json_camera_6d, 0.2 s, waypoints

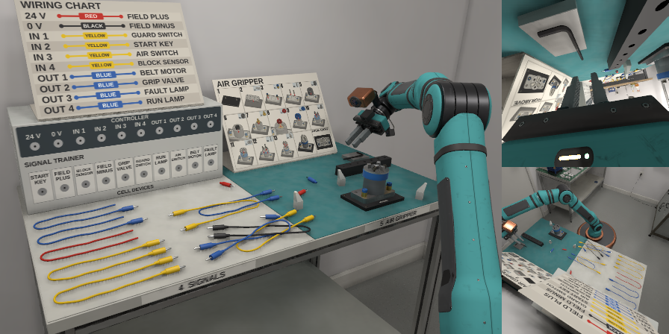R 337 -83 1422, -69 71 -17, 51 31 -80, 22. Base. Camera 485, 2 -94 -35
{"arm": {"position": [0.337, -0.083, 1.422], "rotation": [0.513, 0.638, 0.574, 0.512, 0.310, -0.801], "gripper": 0.022}, "base": [0.000, 0.000, 0.000]}

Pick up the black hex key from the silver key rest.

{"arm": {"position": [0.336, -0.071, 1.427], "rotation": [0.513, 0.638, 0.575, 0.512, 0.310, -0.801], "gripper": 0.022}, "base": [0.000, 0.000, 0.000]}
